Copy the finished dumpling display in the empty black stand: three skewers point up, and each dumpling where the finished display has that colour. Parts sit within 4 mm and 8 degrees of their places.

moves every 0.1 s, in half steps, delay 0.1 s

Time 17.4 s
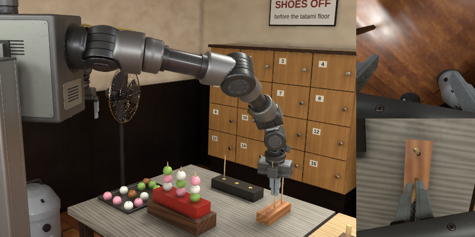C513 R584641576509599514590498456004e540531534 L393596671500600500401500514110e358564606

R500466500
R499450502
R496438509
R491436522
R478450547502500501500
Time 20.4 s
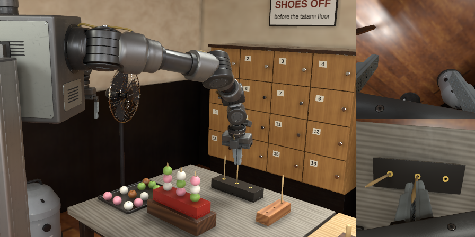C513 R557631628509598519590500456004e527531566 L393596671500600500401500514110e358564606

R498502499
R498504499
R498504499
R500506500
R500506500
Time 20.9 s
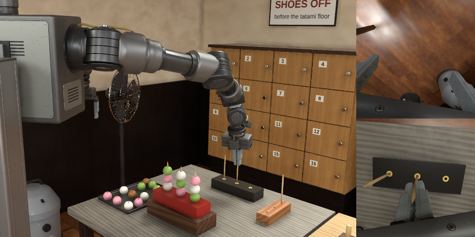C513 R557632627509598519590500456004e527532566 L393596671500600500401500514110e358564606

R500508500
R498508499
hold
hold
hold
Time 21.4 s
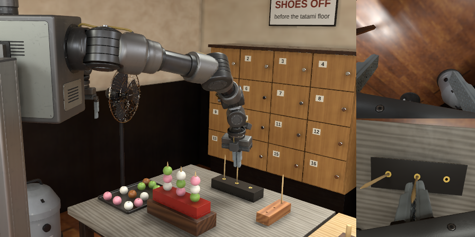C513 R557634627509598519590500456004e526533567 L393596671500600500401500514110e358564606

hold
hold
hold
R499498502
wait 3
R498508499
R498518499
R498526499
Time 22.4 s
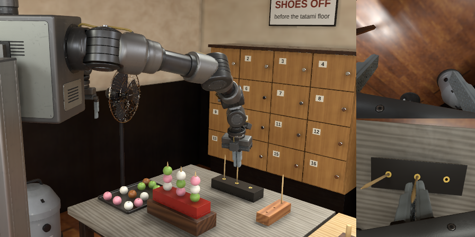C513 R557634627509598519590500456004e526533567 L393596671500600500401500514110e358564606

R498526499
R500522500
R500518500500500500528
hold
hold
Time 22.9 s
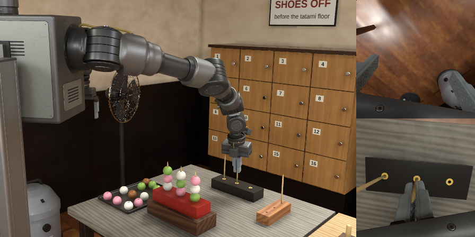C513 R557640627509598519590500456004e524538569 L393596671500600500401500514110e358564606

hold
hold
hold
hold
hold
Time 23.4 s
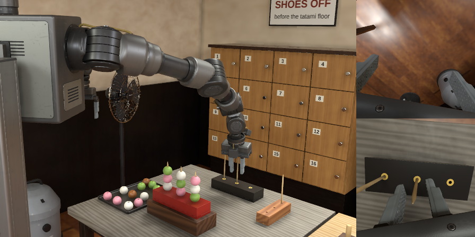C513 R557640628509598518590500456032e523538569 L393596671500600500401500514110e358564606

hold
R500488500
R502472501
R502446501
R502426494
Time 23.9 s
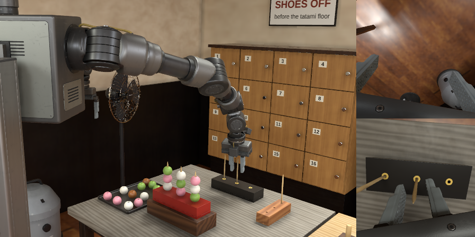C513 R557638628509598519590500456032e525536568 L393596671500600500401500514110e358564606

R518424470
R538436444
R556464421
R566486412
R571498409
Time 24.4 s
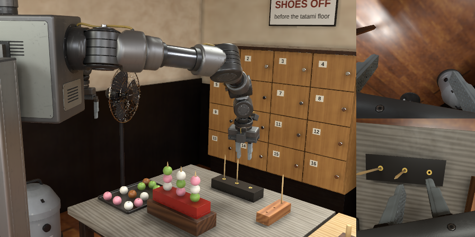C513 R564622618509598519590500456032e534525556 L393596671500600500401500514110e358564606

R570498411
R568498411
R565498409
R561498412
R555496424
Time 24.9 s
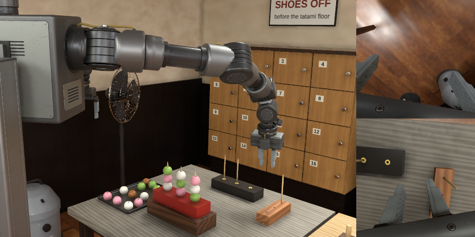C513 R583622593509598518590500456032e540524539 L393596671500600500401500514110e358564606

R540496447
R524496466
R509498486
hold
R500498500
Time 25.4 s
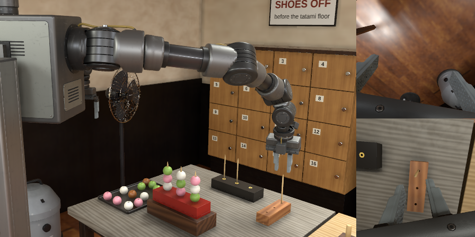C513 R591621583509598519590500456032e541524535 L394596671500600500401500514110e358564606

hold
hold
R501510503498502499500
R503522508496500499500
R504542512494500500500
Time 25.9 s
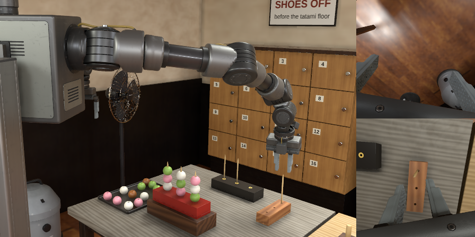C513 R591622583509598518590500456032e541524536 L393596671500600500401500514110e358564606

R506558511494500500500
R503568508
R502564501
R499550497e481542521
R499534497e486528514
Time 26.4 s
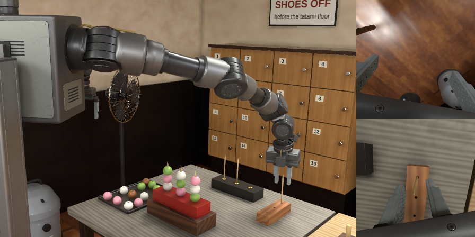C513 R592636585509599514590498456032e535537548 L393596672500600500401500514110e358564606

R498516499e493516508
R498508499e497510503
Re500502500
R500500500498500499500
hold
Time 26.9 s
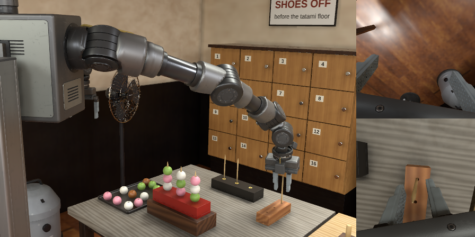C513 R592641585509598515590498456032e533541550 L393596671500600500401500514110e358563606

R500500500500500500468
hold
hold
hold
hold
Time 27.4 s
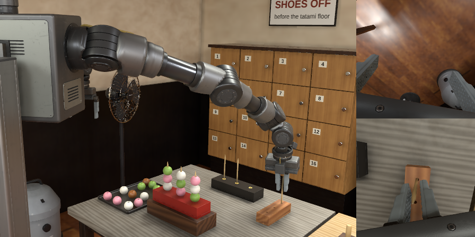C513 R592641585510599514590498456008e532542550 L393596671500600500401500514110e358563606

hold
R500496500
R498484499
R497470501
R499452502
R499440504
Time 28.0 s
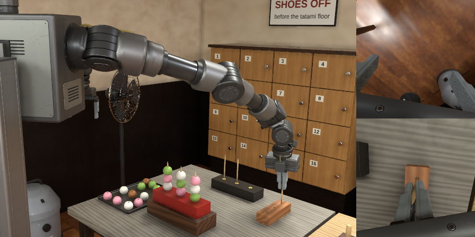C513 R592638585510598514590497456004e534538548 L394596671500600500401500514110e358563606

R489436517
R474444535
R452466565502500501500
R434488588504500501500
R427498601504500501500
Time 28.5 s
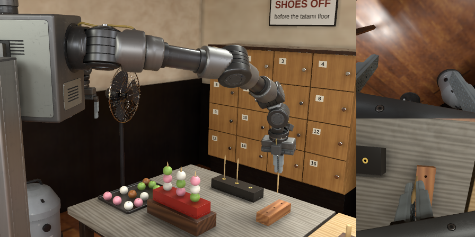C513 R587625592510598515590498456004e538526546 L393596671500600500401500514110e358563606

R430500600504500501500
R437510587504500500500
R448520568
R468528539502500501500
R488526515502500501500
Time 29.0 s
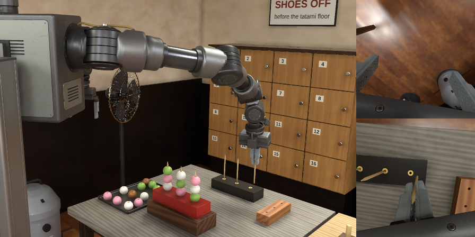C513 R571627614509598518590500456004e533528557 L393596671500600500401500514110e358563606

R497518501
hold
hold
R498498499
hold
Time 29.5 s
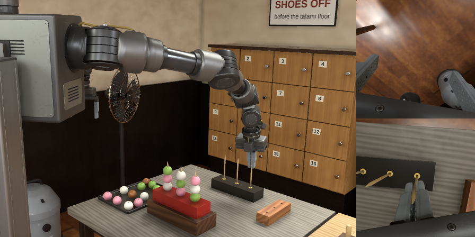C513 R569630616509598519590500456004e531530559 L394596671500600500401500514110e358563606

hold
R500502500
hold
R500502500
hold
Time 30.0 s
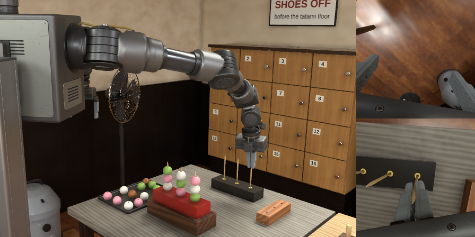C513 R569631616509598519590500456004e531531559 L393596671500600500401500514110e358563606

hold
R500502500
R500504500
R500506500
R500506500
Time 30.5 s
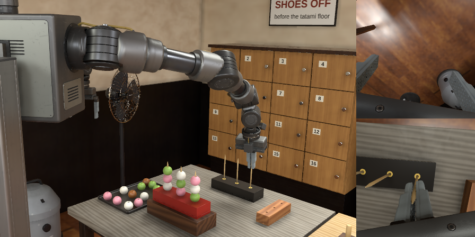C513 R569631616509598519590500456004e531531560 L393596671500600500401500514110e358563606

R500508500
R500508500
R500506500
hold
hold
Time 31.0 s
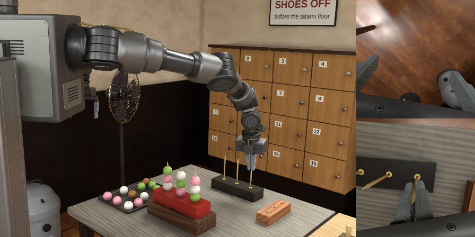C513 R569633616509598519590500456004e530533560 L393596671500600500401500514110e358563606

hold
R500508500
R501518498
R502526501
R502528501
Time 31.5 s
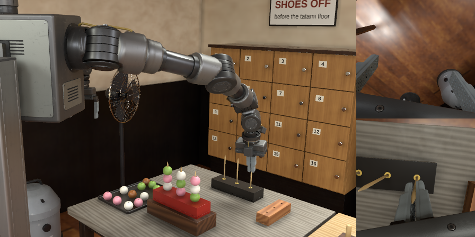C513 R569635616509598519590500456004e530534561 L393596671500600500401500514110e358563606

R501522503
R500516500500500500528
hold
hold
hold
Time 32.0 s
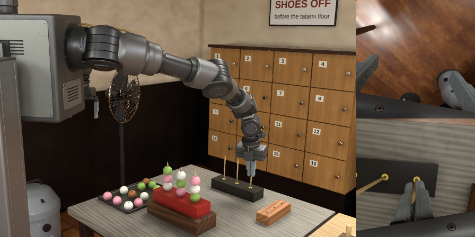C513 R569640616509598519590500456018e527538563 L393596671500600500401500514110e358563606

hold
hold
hold
hold
hold
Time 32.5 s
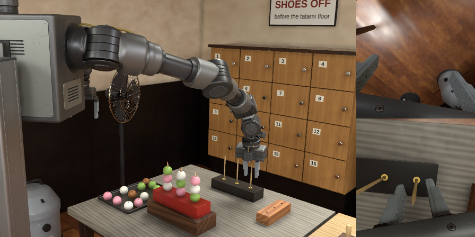C513 R570640616509598519590500456032e527538563 L393596671500600500401500514110e358563606

hold
hold
hold
R495494492500500500513
R486486480
R475468458501502498500
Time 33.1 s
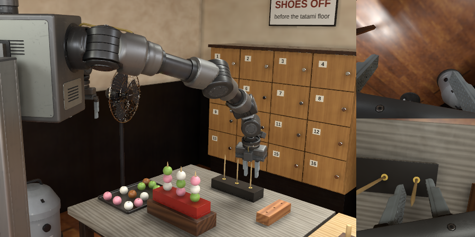C513 R569640616509598518590500456032e528538563 L393596671500600500401500514110e358563606

R458456448503504499500
R430464454505508498500
R403482478510514497500
R389496505511518494500
R387504521512522492500e499502502
